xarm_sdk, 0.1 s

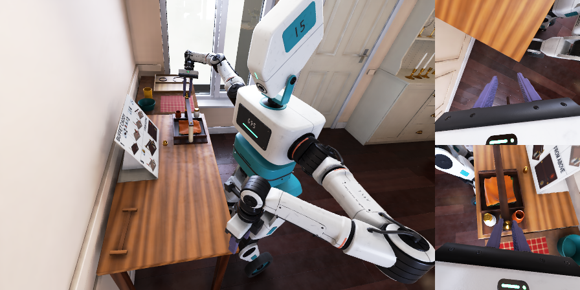R 121 -729 167, 25 41 -88, 85 -53 0, 24. L 340 281 178, 0 0 -100, -94 -33 0, 55. Base. Camera 601 499 837, -41 -65 -64, -88 47 9
right.set_servo_cartesian([121.4, -729.3, 167.1, -179.9, -28.8, 57.9])
right.set_gripper_position(161)
left.set_servo_cartesian([340.1, 280.6, 177.5, -180.0, 0.0, -70.7])
left.set_gripper_position(366)
base.move(0.0, 0.0, 0.0)

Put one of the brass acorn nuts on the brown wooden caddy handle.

right.set_servo_cartesian([122.1, -729.9, 166.2, -180.0, -28.7, 57.9])
right.set_gripper_position(254)
